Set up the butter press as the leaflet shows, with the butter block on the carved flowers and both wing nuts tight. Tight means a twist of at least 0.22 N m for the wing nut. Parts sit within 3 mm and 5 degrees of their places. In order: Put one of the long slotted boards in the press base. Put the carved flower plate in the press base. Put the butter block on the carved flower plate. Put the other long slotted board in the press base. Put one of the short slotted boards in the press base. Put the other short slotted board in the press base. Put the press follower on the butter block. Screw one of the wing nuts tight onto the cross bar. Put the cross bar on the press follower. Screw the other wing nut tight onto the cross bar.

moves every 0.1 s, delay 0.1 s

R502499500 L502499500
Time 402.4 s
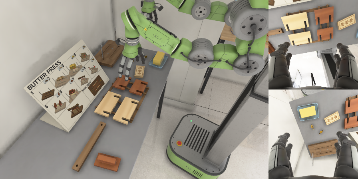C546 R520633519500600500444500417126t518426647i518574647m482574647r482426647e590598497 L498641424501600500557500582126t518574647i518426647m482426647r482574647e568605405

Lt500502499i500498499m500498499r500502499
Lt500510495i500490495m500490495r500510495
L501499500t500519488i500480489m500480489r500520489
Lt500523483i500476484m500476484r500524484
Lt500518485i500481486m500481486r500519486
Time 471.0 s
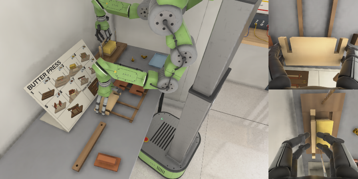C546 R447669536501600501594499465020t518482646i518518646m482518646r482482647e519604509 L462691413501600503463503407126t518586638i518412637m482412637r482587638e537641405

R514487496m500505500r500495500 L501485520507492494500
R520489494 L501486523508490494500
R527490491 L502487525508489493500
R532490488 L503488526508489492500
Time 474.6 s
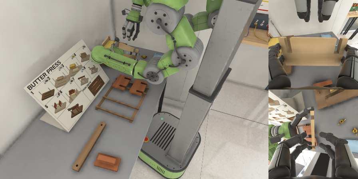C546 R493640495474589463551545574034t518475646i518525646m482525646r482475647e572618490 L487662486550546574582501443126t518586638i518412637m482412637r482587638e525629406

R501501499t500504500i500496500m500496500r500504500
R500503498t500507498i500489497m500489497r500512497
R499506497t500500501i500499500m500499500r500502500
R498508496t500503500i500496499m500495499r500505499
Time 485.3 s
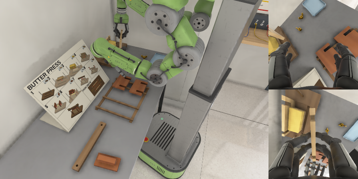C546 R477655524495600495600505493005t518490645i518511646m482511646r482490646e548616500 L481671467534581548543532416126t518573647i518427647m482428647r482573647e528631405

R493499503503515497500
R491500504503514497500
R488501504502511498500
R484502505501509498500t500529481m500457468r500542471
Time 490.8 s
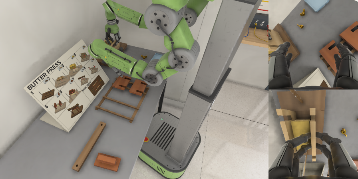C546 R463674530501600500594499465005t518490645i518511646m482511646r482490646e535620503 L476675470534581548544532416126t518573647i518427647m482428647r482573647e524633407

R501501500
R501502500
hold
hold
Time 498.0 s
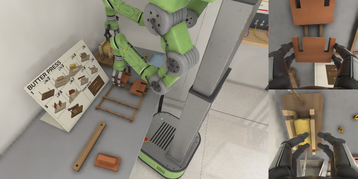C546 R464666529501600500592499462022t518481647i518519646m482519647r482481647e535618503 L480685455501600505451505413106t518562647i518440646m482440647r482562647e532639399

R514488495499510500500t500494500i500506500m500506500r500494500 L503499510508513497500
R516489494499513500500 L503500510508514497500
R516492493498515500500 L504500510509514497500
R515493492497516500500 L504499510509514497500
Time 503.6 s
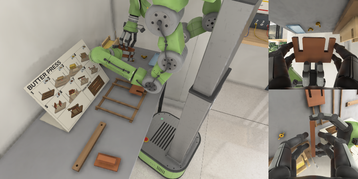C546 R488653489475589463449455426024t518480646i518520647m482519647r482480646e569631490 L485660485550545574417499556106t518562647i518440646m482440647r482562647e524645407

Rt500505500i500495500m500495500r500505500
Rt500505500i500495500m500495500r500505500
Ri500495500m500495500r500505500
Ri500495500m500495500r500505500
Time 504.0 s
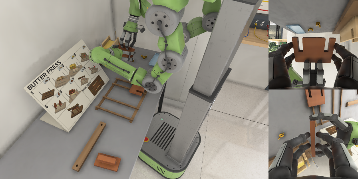C546 R488653489475589463449455426011t518487647i518514647m482513647r482486647e569631490 L485660485550545574417499556106t518562647i518440646m482440647r482562647e524645407

Rt500499500i500494500m500499500r500505500
Rt500507497i500490496m500490496r500510496
Rt500520490i500474485m500473485r500527485
Rt500530482i500461472m500460472r500540472
Rt500531480i500458468m500458468r500542468
Ri500459469m500458470r500541470
Rt500530481
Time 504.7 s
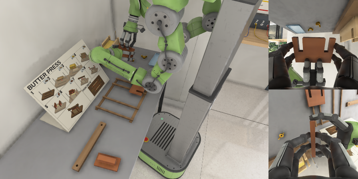C546 R488653489475589462449455426005t518489645i518510646m482510646r482489646e569631490 L485660485550545574417499556106t518562647i518440646m482440647r482562647e524645407

Rt500530482
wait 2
Lt500491502i500515502m500515502r500485502
Lt501500500i500500501m500500501r500500501
Lt500501500i500499500m500499500r500501500
Lt500501500i500499500m500499500r500501500
Lt500502500i500499500m500499500r500501500
Lt500502500i500498500m500498500r500502500
Lt500507500i500491500m500491500r500509500
Lt500509500i500489500m500489500r500510500
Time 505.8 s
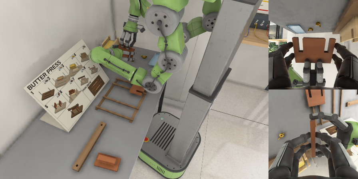C546 R488653489475589463449455426005t518489645i518510646m482510646r482489646e569631490 L485660485550545574417500556118t519568647i518434647m482434647r482568647e524645407

Lm500492500r500506500
hold
hold
Lt500499500
hold
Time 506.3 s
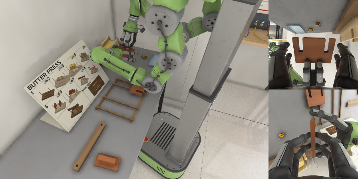C546 R488653489475589463449455426005t518489645i518510646m482510646r482489646e569631490 L485660485550545574417499556126t519574647i518426646m482426647r482574647e524645407

hold
R502499501 L500499499
R502500502 L500498497
R503500503 L498497495
R504499505 L497496494
R505499507 L495495491
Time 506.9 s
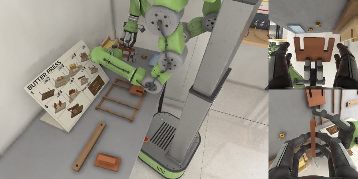C546 R488653490475589463449455426005t518489645i518510646m482510646r482489646e570630490 L484659484550545574417499556126t519574647i518426646m482426647r482574647e523645407

R506500508 L495494489499500500500
R506500510 L496495489497499500500
R506499512501499500500 L498497491495498499500
R505499514 L500501492493496498500
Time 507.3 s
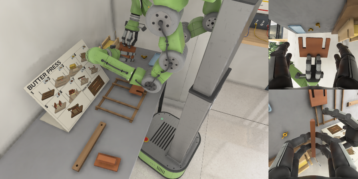C546 R490653494475589463450455426005t518489645i518510646m482510646r482489646e571630491 L482657480549547573417501555126t519574647i518426646m482426647r482574647e523644407

R503500516502499499500 L502504493490495497500
R501500517503499499500 L504507495488494496500
R499500517504498499500 L506509496486493495500
R497499518504498498500 L505509495486492496500
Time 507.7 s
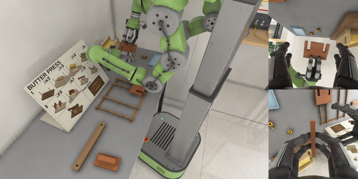C546 R491653501477591465450458424005t518489645i518510646m482510646r482489646e569627492 L482660477546556569413514547126t519574647i518426646m482426647r482574647e525643406

R496499518505498498500 L505509494486491496500
R495499519506497498500 L505510493486491496500
R493499519506497498500 L505509493486491497500
R492499519506497497500 L505509493486490497500
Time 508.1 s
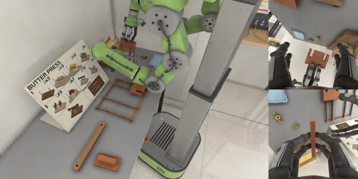C546 R489653509482594471452465419005t518489645i518510646m482510646r482489646e564623495 L484665474541567562409527531126t519574647i518426646m482426647r482574647e528642405

R492499520506497497500t500529482i500458468m500459470 L505509493487490497500t500498500i500502500m500502500r500498500
R492499520507497498500 L504509493487490498500t500496501i500507502m500507502r500493502
R492499520507497498500 L504509493487489498500t500499500i500502500m500501500r500499500
R492499520506497498500 L504508492487489498500
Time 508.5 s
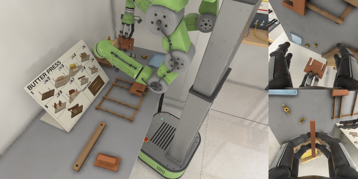C546 R485653518487597478455475414005t518489645i518510646m482510646r482489646e558619499 L485669471534577554407534511126t519571647i518430647m482430648r482570648e531641403

R493498521506497498500 L504507492487489498500m500498499r500502499
R493498520506497497500 L504508492488488499500
R493497519506497497500 L504508492488488500500
R493496519506497497500 L504507492488488499500
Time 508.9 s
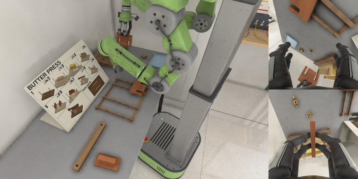C546 R482653527492599485458483411005t518489645i518510646m482510646r482489646e552615502 L486673467528585544408536487126t519572647i518428647m482428647r482572647e534641401

R493496519506497498500 L503506492488488500500
R492497519505497498500 L504507491489488500500
R491497518505497498500 L504506492489487501500
R490497516505498498500 L504505492490487501500
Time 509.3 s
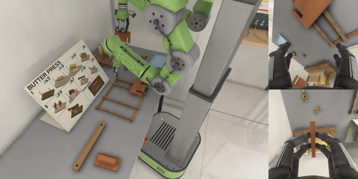C546 R478652535497600492462492408005t518489645i518510646m482510646r482489646e546611506 L487677463521592533412532465126t519572647i518428647m482428647r482572647e535640399

R488497514504498498500 L504505492490487501500
R486497512503499499500 L504505491490486502500
R484497511503499499500 L503505490490486502500
R483498509 L503505490490486503500
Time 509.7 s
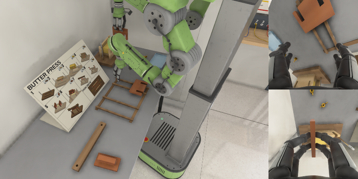C546 R473651542500600497464498407005t518489645i518510646m482510646r482489646e539608509 L488679459512597522421523444126t519572647i518428647m482428647r482572647e537639396

R483498508 L504504491490487503500
R483500507e485492507 L504503492491487503500
R484500506e487491506 L504503491491486504500e499500495
R487501505 L507503490492487503500e501501493
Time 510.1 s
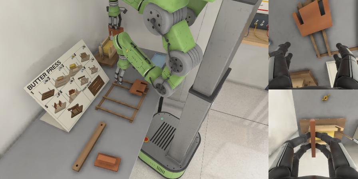C546 R465651546501600498464499407005t518489645i518510646m482510646r482489646e532604512 L488681455505599510433511426126t519572647i518428647m482428647r482572647e537638394

R490502503 L510503488493488503500
R492501502 L515504488495489502500
R495501502 L520506487497490501500
R498501501 L523507485498491501500
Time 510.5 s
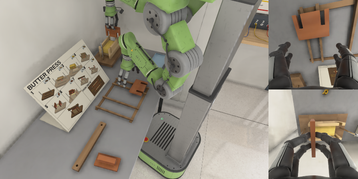C546 R461652547501600498464499407005t518489645i518510646m482510646r482489646e529602514 L493683449500600502447501415126t519572647i518428647m482428647r482572647e539637387

R500502500 L525507484499493500500
R500501500 L523506487500495500500
R501501500 L519505489500496500500
R501501500 L513504493500497500500
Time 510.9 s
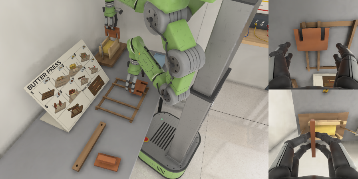C546 R460653548501600498464499407005t518489645i518510646m482510646r482489646e528603514 L502685443499600500456500410126t519572647i518428647m482428647r482572647e542634377

L509503495500498499500
hold
hold
hold
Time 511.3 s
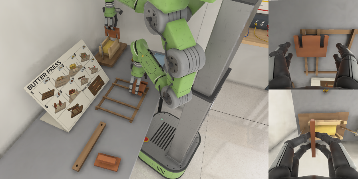C546 R460654548500600498464499407005t518489645i518510646m482510646r482489646e528603514 L505687441499600500458500409126t519572647i518428647m482428647r482572647e543633375

R501500500
hold
R501501500
R501501500
R501502500
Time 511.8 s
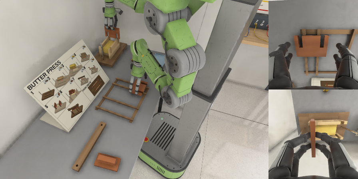C546 R460655548501600498464499407005t518489645i518510646m482510646r482489646e528603514 L505686441500600500458500409126t519572647i518428647m482428647r482572647e543633375

R501502499
R501502499
R501502499
R501502499
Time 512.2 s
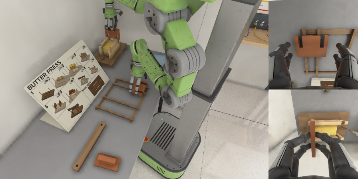C546 R460656548501600498464499407005t518489645i518510646m482510646r482489646e528604514 L505686441499600500458500409126t519572647i518428647m482428647r482572647e543633375

R501502499
R501501500
R501500500
R501500500
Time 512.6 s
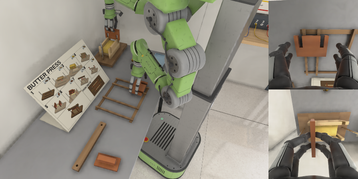C546 R460657548500600498464499407005t518489645i518510646m482510646r482489646e528604514 L505686441500600500458500409126t519572647i518428647m482428647r482572647e543633375

Rt500529483i500458467m500459471r500541470
hold
hold
L502500500
R502501500 L503501501500499501500
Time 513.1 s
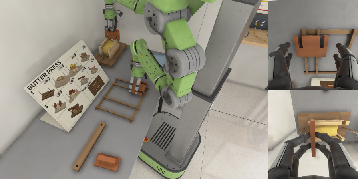C546 R460657548500600498464499407005t518489645i518510646m482510646r482489646e528605514 L505687441499600500458500409126t519572647i518428647m482428647r482572647e543633375

R502503500 L504503501500498501500
R501505499 L504505502501498500500
R501506499 L503507502
R501506500 L502508501500499500500t500498500i500502500m500502500r500498500
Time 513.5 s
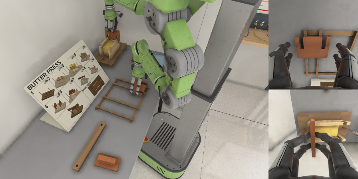C546 R460659548500600499464499407005t518489645i518510646m482510646r482489646e529606514 L506689442499600501460500408126t519572647i518428647m482428647r482572647e542634374

R501507500 L502508500t500495501i500507502m500507502r500493502
R501507500 L502508500t500498500i500501500m500501500r500499500
R501507500 L501508500t500496501i500507502m500506502r500493502
R501506500 L500507500t500501499i500498499m500498499r500502499
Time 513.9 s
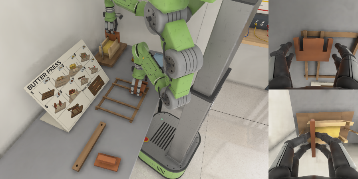C546 R460663548501600498464499407005t518489645i518510646m482510646r482489646e529607514 L507692442499600500461500408120t519568647i518432648m482432648r482568648e541634374

R501503500 L500505499t500502499
R501501499 L501503499
L501502499
hold
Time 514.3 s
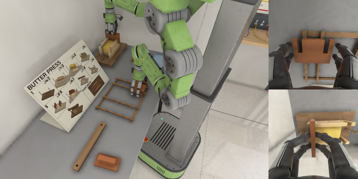C546 R460664548501600498464499407005t518489645i518510646m482510646r482489646e529608514 L506694442499600500461500408123t519570646i518431647m482430647r482569647e542635374

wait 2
R501500500 Lt500494500i500505500m500504500r500496500
hold
R502501500 Lt500495500i500505500m500504500r500496500
Lt500497500i500504500m500504500r500496500
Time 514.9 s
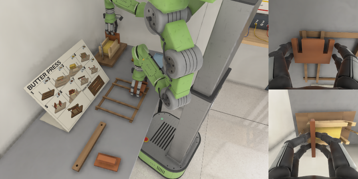C546 R460664548500600498464499407005t518489645i518510646m482510646r482489646e529608514 L506694442499600500461500408114t519565647i518435647m482434647r482566647e542635374

R501502499 Li500505500m500504500r500496500
R501502500 Lt500498500m500504500r500496500
Lt500501500i500501500m500500499r500500499
R501501500 Lt500494502i500511502m500510502r500489502
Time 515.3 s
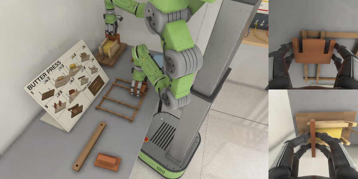C546 R460665548501600498464499407005t518489645i518510646m482510646r482489646e529608514 L506694442499600500461500408110t519563646i518438646m482437647r482563647e542635374

Lt500486503i500522503m500521503r500478503
R501501500 Lt500480502i500530501m500529502r500470502
R501501500
Li500528501
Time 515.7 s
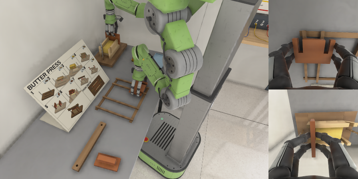C546 R460666548500600498464499407005t518489645i518510646m482510646r482489646e529609514 L506694442499600500461500408106t519562647i518440647m482439647r482561647e542635374

hold
hold
R501501500
R501503500
R501505500
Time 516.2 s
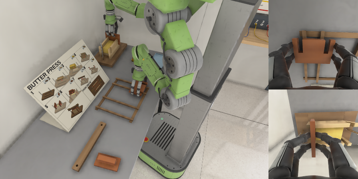C546 R460667548500600498464499407005t518489645i518510646m482510646r482489646e529609514 L506694442499600500461500408106t519562647i518440647m482439647r482561647e542635374

R501506499
R501507499
R501507500
R502507500
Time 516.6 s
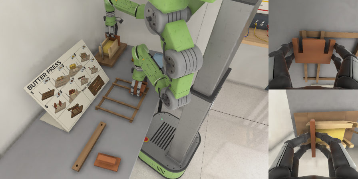C546 R460670548501600498464499407005t518489645i518510646m482510646r482489646e529610514 L506694442499600500461500408106t519562647i518440647m482439647r482561647e542635374

R502507500
R502507499
R501506499
R501505499
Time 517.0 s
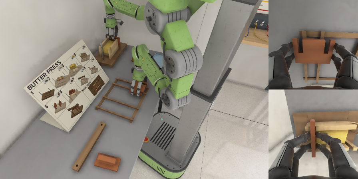C546 R460673548500600498464499407005t518489645i518510646m482510646r482489646e529612513 L506694442499600500461500408106t519562647i518440647m482439647r482561647e542635374

R501504500
R501503500
R501502500
R501502500
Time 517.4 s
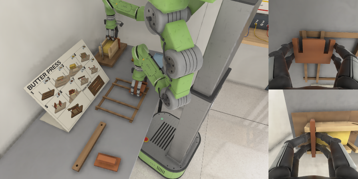C546 R460675548500600498464499407005t518489645i518510646m482510646r482489646e529612513 L506694442499600500461500408106t519562647i518440647m482439647r482561647e542635374

Rt500528484i500458466
hold
hold
R502501500
R502500499t500522489i500466477m500467480r500533479
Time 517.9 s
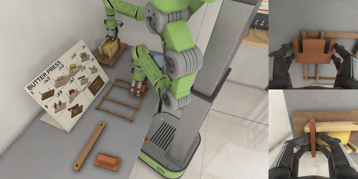C546 R460675548500600499464499407005t518489645i518510646m482510646r482489646e529612514 L506694442499600500461500408106t519562647i518440647m482439647r482561647e542635374

Rt500508497i500487494m500488495r500513495
Rt500499500i500501500m500500501r500500501
Rt500499500m500501500r500499500
Rt500498500i500501500m500501500r500499500
